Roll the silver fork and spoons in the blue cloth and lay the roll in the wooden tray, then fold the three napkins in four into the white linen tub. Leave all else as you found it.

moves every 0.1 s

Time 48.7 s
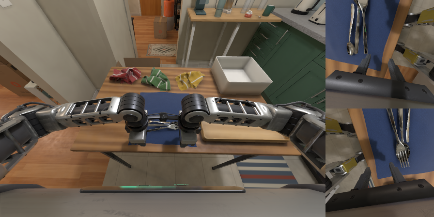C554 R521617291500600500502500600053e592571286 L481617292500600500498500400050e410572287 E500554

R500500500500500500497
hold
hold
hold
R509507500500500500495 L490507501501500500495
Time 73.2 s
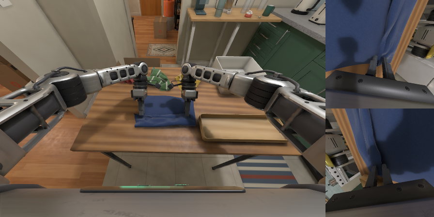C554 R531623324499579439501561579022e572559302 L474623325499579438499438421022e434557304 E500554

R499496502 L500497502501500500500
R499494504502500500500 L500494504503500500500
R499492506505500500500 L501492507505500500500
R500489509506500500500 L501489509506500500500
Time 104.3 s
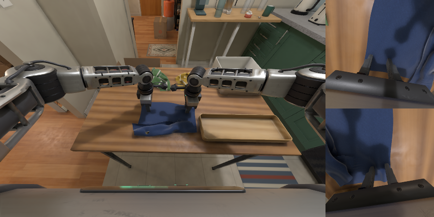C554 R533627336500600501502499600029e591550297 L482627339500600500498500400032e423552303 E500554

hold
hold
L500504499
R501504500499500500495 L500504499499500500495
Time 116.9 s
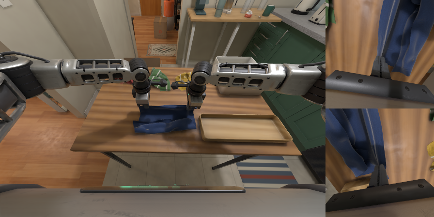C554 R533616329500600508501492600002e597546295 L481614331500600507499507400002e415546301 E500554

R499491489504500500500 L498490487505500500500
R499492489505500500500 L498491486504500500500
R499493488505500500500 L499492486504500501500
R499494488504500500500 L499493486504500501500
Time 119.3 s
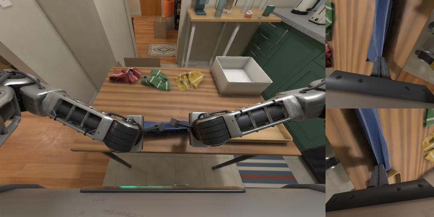C554 R530615301501590544501456590002e600553291 L478614297501589545499545411002e411553297 E500554

R500508493 L499509492502500501500
R500509494502500499500 L499510492502500500500e505506500
R500509495502500499500 L499510493
R500509495502500500500 L499511493502500500500
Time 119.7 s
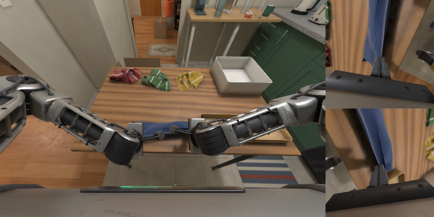C554 R530619299501588547501453588002e598557290 L478618294501588547499547412002e413557297 E500554

R500510495502500500500 L499512494
R500510496 L500511495502500500500
R501507497 L499507497
R501502499
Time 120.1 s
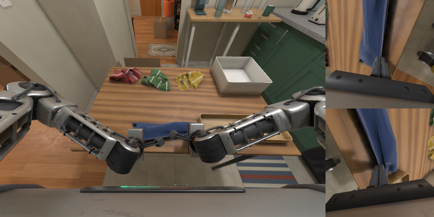C554 R530623297501587549501451587002e597560289 L478622292501587550499550413002e414560296 E500554

hold
hold
hold
hold
R500501499502501500500 L500501499
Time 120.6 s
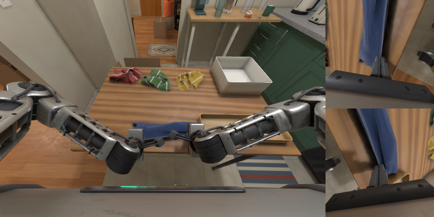C554 R530623297501587549501451587002e597560289 L478622292501587550499550413002e414560296 E500554

R500502498 L500501498501500501500
R500502497502500500500 L500502497502500501500
R500501497502500500500 L500502497502500500500
R500501497503501500500e495502503 L500502497502500500500
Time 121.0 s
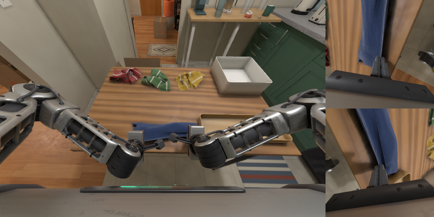C554 R530623296501586552502448586002e597561289 L478623291501586552498552414002e415562296 E500554

R499502498e495502503 L500502497502500500500
R499502498502500500500 L500502497502500500500
R500502497502500500500 L500501497
L500501498501500500500
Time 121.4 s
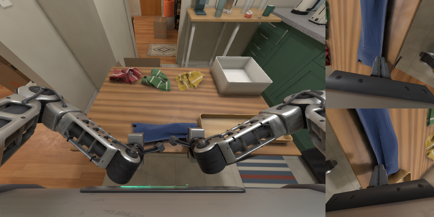C554 R530624295501584555502445584002e595563290 L478624290501584554498554416002e416564296 E500554

hold
hold
hold
R500499500500500499507 L500499500500500501507
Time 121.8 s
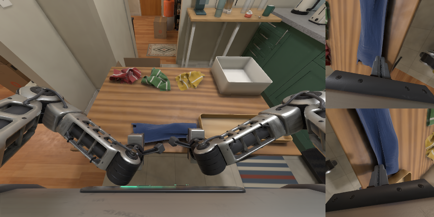C554 R530624294501584555502445584002e595563290 L478624290501584554498554416005e416564296 E500554

R500499500500500499514 L500499500500500500514
R499498500 L500498500
R499497499500500500508 L500497500500500500508
R500497499 L500497500
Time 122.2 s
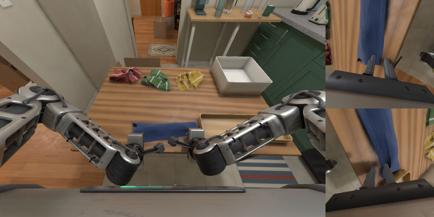C554 R530623294502584555502445584024e594563290 L478623290500584554498554416024e417564296 E500554

R500496499499499500500 L501496499
R500494497498499500500 L501494497499500500500
R500492494497500500500 L500492495497500500500
R500490492496500500500 L500489492496500500500
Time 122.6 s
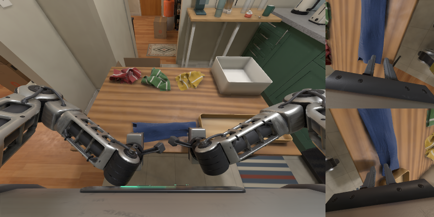C554 R530620292501586552501448586024e595562290 L478620288500586552498552414024e417563296 E500554

R499489492496500500500 L500487491496500500500
R499493495 L501490494497500500500
hold
hold
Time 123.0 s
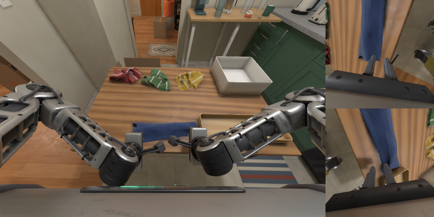C554 R529618291501587550501450587024e595561291 L478617286500587549498549413024e417562297 E500554

L500500500
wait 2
R499495505494500500500 L500496506494500500500
R498490511489500500500 L501492513489500500500
R497488513487501500500 L502491516487500500500
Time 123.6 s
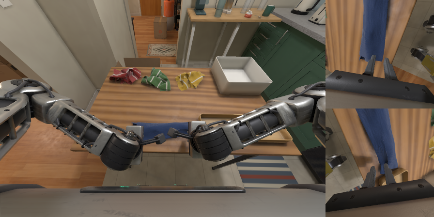C554 R529615293501592540501460592024e596557291 L478615289500592540498540408024e414559297 E500554

R496490511486501500500 L502492514486500500500
R497492510486500501500 L502493513486500500500e491481501
R497495510486500501500 L503496512487500500500
R497498509488500500500 L503498511489500500500
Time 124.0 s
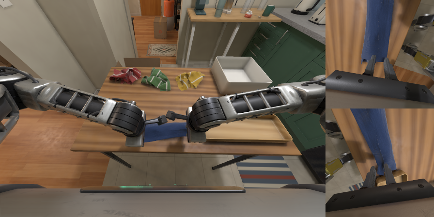C554 R527612298501598520502480598024e598551292 L480612295500598520498520402024e409551297 E500554

R496500509490500500500 L503499511490500500500
R496500508491500500500 L504500511491500500500
R496500508491500501500 L504500510491500500500
R496500507491500501500 L504500509491500500500
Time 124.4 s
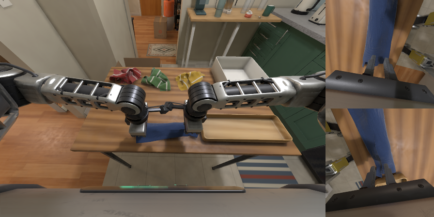C554 R525612301500600507502493600024e597550293 L481612299500600506498506400024e410550298 E500554

R497500506491500500500 L504500508491500500500
R498500504 L503500504
hold
R500500499500500500500 L500500500500500500500
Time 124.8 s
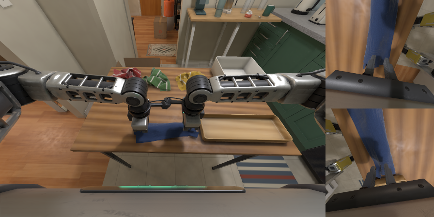C554 R525612303500600500502500600024e596550294 L482612301500600500498500400024e411549299 E500554

L500500500
R501501500
R505504500
R509508499e508499495
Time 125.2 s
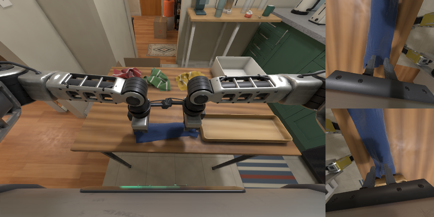C554 R526613303500600500502500600024e597550294 L482612301500600500498500400024e411549299 E500554

R510510498
R509509499
R506509499
R504509499500500501500
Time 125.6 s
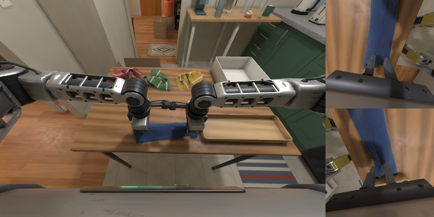C554 R529617302500600500502500600024e600551292 L482612301500600500498500400024e411549299 E500554

R502510499
R501511500
R500511500
R500510500
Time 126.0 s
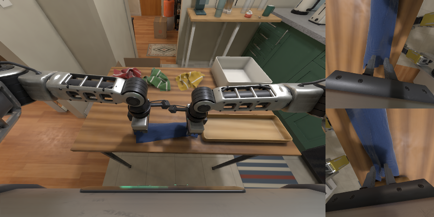C554 R530622302500600500502500600024e600553290 L482612301500600500498500400024e411549299 E500554

R500507500
R499505500
R499503500
R500501500
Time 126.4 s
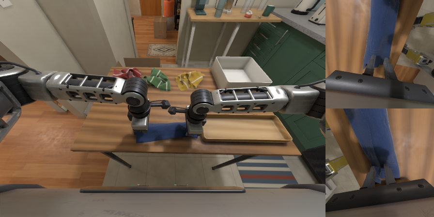C554 R530624302500600500502500600024e600554290 L482612301500600500498500400024e411549299 E500554

hold
R500500500500500500495
hold
hold
hold
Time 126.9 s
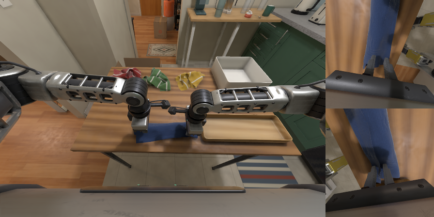C554 R530624302500600500502500600019e600554290 L482612301500600500498500400024e411549299 E500554

R500500500500500500496
hold
hold
hold
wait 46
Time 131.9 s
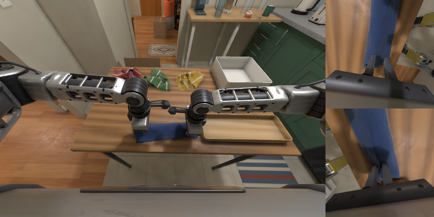C554 R530624302500600500502500600015e600554290 L482612301500600500498500400024e411549299 E500554

R500500500500500500494
hold
hold
hold
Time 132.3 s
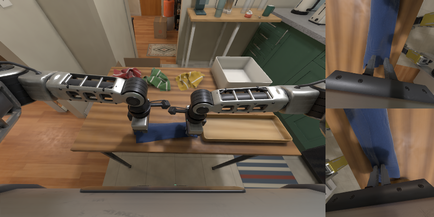C554 R530624302500600500502500600008e600554290 L482612301500600500498500400024e411549299 E500554

R500500500500500500497
hold
hold
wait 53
R500496498501500500500
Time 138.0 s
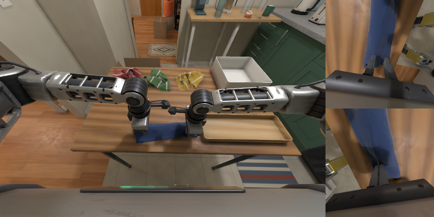C554 R530624302500600500502500600002e600554290 L482612301500600500498500400024e411549299 E500554

R501492496503499500500
R501492495504499500500
R501494494504500499500
R500495493503500499500
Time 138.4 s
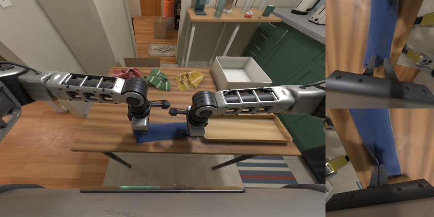C554 R530621300500600505502495600002e601553290 L482612301500600500498500400024e411549299 E500554

R500497493504500500500
R500499493505500500500
R500500493505500500500
R500500493505500500500
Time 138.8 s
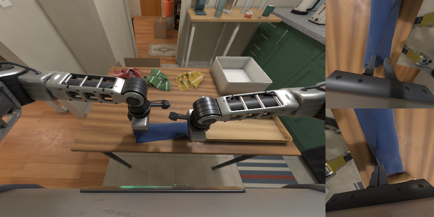C554 R530620297500599512501488599002e601554289 L482612301500600500498500400024e411549299 E500554

R500501492506500500500
R500502492506500500500
R499503491506500500500
R499504491506500499500
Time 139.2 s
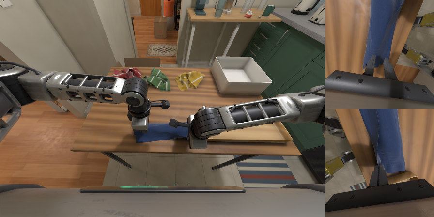C554 R530621293500598521502479598002e601556288 L482612301500600500498500400024e411549299 E500554

R499504491505500499500
R499503494503500500500
R500501498
hold
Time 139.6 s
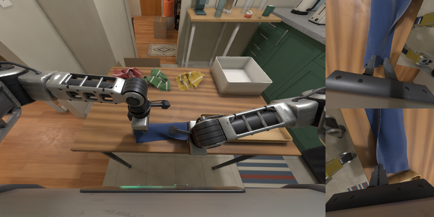C554 R530622291501597525501475597002e600559288 L482612301500600500498500400024e411549299 E500554

hold
R500500500 L511501501502500500495
L522502502504500500491
L526503502505500500500
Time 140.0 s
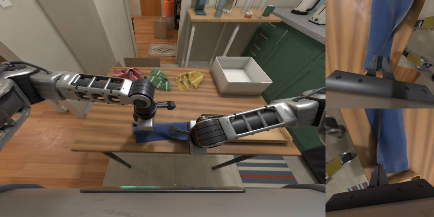C554 R530622291501597525501475597002e600558288 L488613301500600504498504400015e415550301 E500554

L524503502505500500495
L522503502505500499500
L520504502505500499500
L517504501504500500500
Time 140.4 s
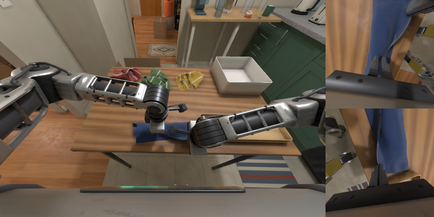C554 R530622291501597525501475597002e600558288 L497614302500599511498511401010e425552303 E500554

L514505501504500500490
L510505501505500499500
L507505501505500499500e508500502
Re500497502 L505506501
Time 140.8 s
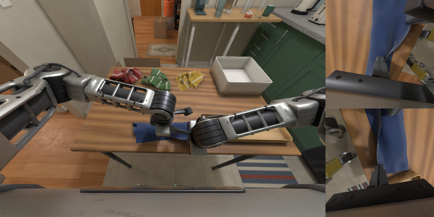C554 R530622291501597525501475597002e600558288 L502616302501598517498517402000e430553305 E500554

L503507501
L501509500
L501509499
L501508499
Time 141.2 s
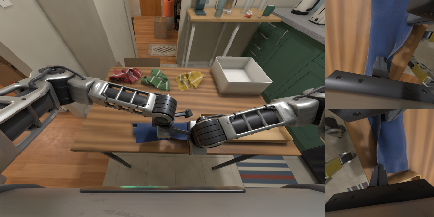C554 R530622291501597525501475597002e599558289 L502620302501598517498517402000e431555304 E500554

L501507499
L500506498
L500504496
L500503494
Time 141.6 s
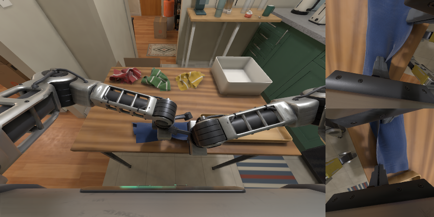C554 R530622291501597525501475597002e599558289 L502622301501599517498517402000e432556304 E500554

L500502492
L499502491
L499502491
L500503491
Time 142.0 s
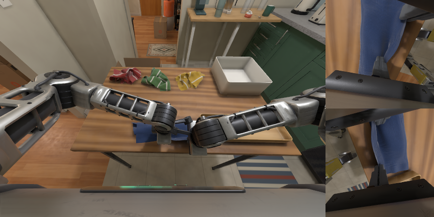C554 R530622291501597525501475597002e599558289 L502623297501598517498517402000e432558303 E500554

L500503491
L499503491
L498502491
L498502491
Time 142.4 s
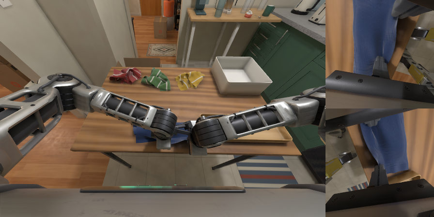C554 R530622291501597525501475597002e599558289 L502624293501598517498517402000e432559303 E500554

L498502492
L497502492
L495501492
L493500492
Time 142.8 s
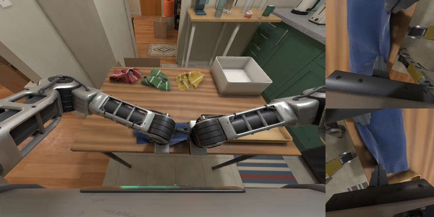C554 R530622291501597525501475597002e599558289 L500625290501598517498517402000e432560302 E500554

L491500493
L490501494
L489501495
L489500495
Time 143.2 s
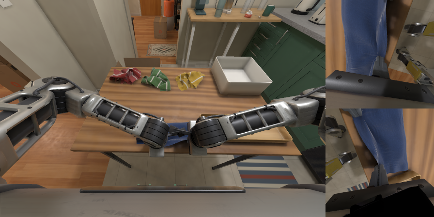C554 R530622291501597525501475597002e599558289 L496625287501598517498517402000e428561301 E500554

L489500496
L489500497
L489500497
L489500497
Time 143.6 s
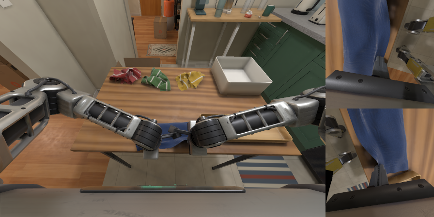C554 R530622291501597525501475597002e599558289 L491625286501598517498517402000e424560300 E500554

L489500498
L488500498
L487500498
L486500498e488494497
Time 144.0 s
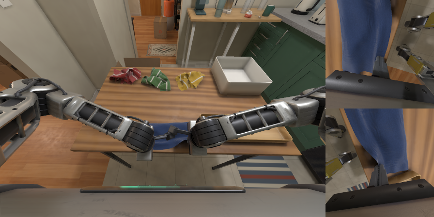C554 R530622291501597525501475597002e599558289 L485625285501598517498517402000e418559299 E500554

L486500499
L486500499
L487500500
L491500500
